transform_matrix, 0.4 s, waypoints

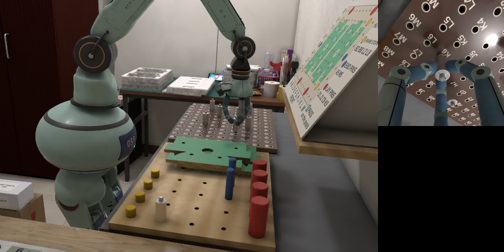R 459 93 951, 0 1 -100, -31 95 1, 15, tips 0 -14 146, 14 9 146, -14 8 146. Base. Camera 500 -1054 1311, -17 93 -32, 98 19 3
matrix: -0.951 -0.309 -0.001 0.459 -0.309 0.951 0.014 0.093 -0.003 0.013 -1.000 0.951; gripper: 0.015; thumb: 0.000 -0.014 0.146; index: 0.014 0.009 0.146; middle: -0.014 0.008 0.146
base: 0.000 0.000 0.000

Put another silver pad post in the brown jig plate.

matrix: -0.951 -0.309 -0.006 0.460 -0.309 0.950 0.028 0.092 -0.003 0.029 -1.000 0.942; gripper: 0.025; thumb: 0.000 0.014 0.128; index: -0.020 -0.012 0.116; middle: 0.021 -0.012 0.116
